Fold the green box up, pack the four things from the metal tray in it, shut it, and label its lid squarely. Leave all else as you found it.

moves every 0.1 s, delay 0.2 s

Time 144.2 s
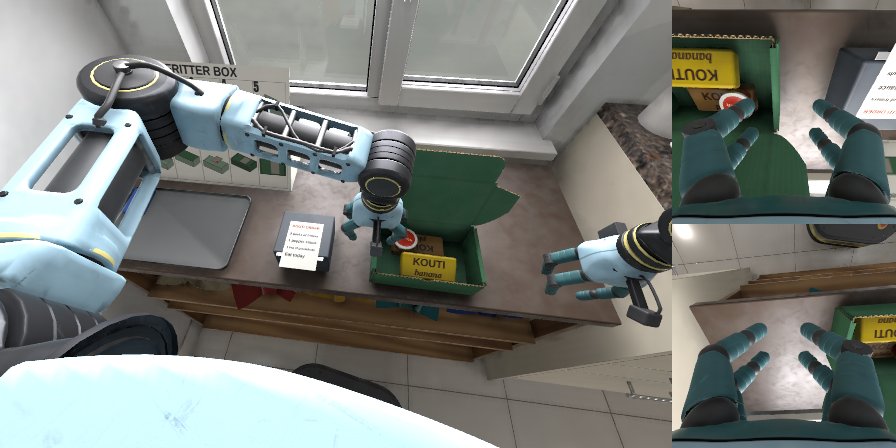C556 R603610298503600508402501519034t518475631i519525631m481525631r481475631e629560221 L514613327502598518401500510061t518538631i519461631m481462631r481538631e434544323 E517556

L415504518499474501500t500504500i500496500m500496500r500504500e430502466
L416503523499472501500e435505460
L417503524499471502500t500504500i500496500m500496500r500504500e442505457
L417505524499471502500r500503500e448507454
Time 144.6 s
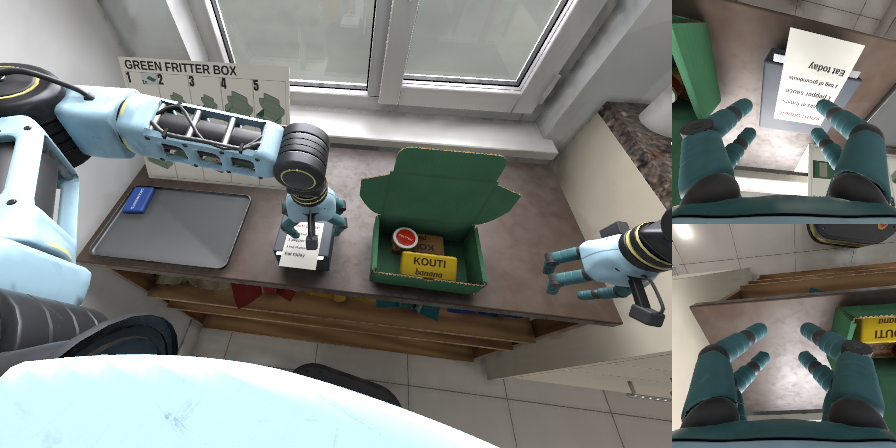C556 R603609298503600508402501519034t518475631i519525631m481525631r481475631e629561221 L488613331499599517401501490066t518542631i519459631m481459631r481541631e414544315 E517556

L417504524500471501500t500504500i500496500m500496500r500504500e457507453
L418504524500471501500
L418504523500471501500t500503500i500495500m500496500r500504500
L417504523500471501500
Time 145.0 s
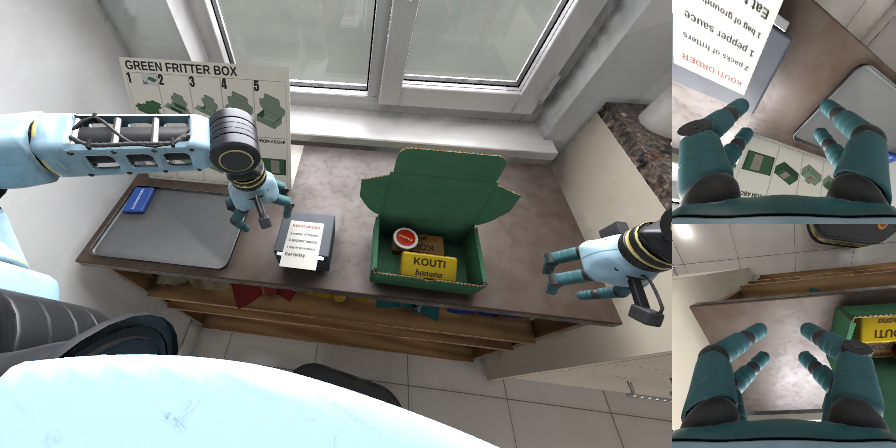C556 R604610298503600508402501519034t518475631i519525631m481525631r481475631e629561221 L457615340493599514412500453075t518546631i519455631m481455631r481545631e392547295 E517556

L417504524500471501500t500504500i500496500m500496500r500505500
L416503525500471501500
L416503526500471502500t500504500i500496500m500495500r500505500
L416502526501471502500
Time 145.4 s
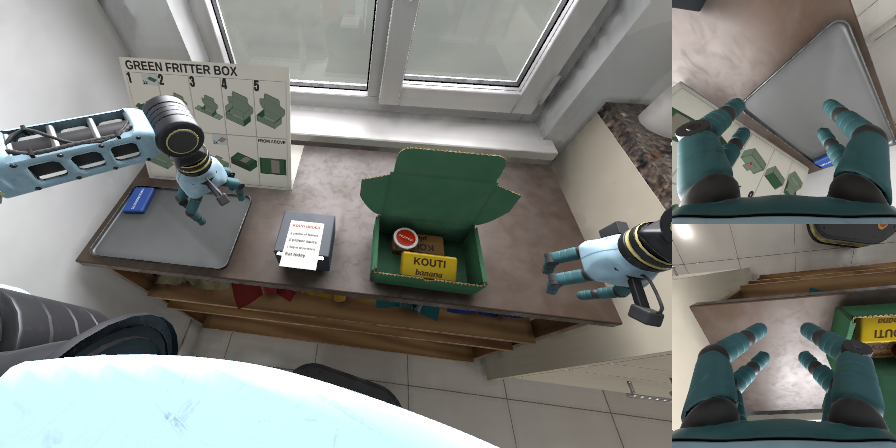C556 R604610298503600508402501520034t518475631i519525631m481525631r481475631e629561221 L432616347489599511429500429082t518549631i519451631m481451631r481548631e386548285 E517556

L416503525501472501500t500504500i500496500m500496500r500504500
L417503524501472501500m500497500
L417503525501471501500t500504500i500496500m500496500r500504500
L418503525500471501500
